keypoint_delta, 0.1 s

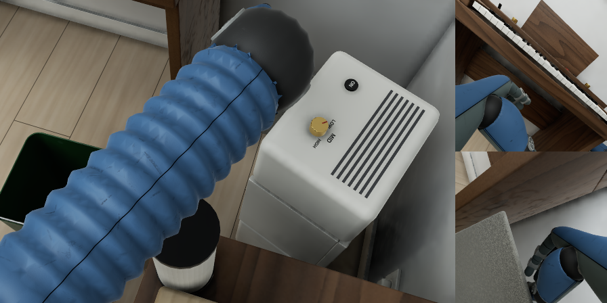R 162 1008 726, 53 84 10, -16 -2 99, 16, tips 27 53 198, 37 96 200, 7 96 200, -22 97 194. L -504 828 641, 94 33 9, 11 -5 -99, 154, tips 26 17 196, 37 -167 198, 7 -168 200, -22 -169 194. Camera 1441, 5 90 43, 100 -6 0

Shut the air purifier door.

R460509460512489484521490476t500500500i500500500m500500500 L500500500i500500500m500500500
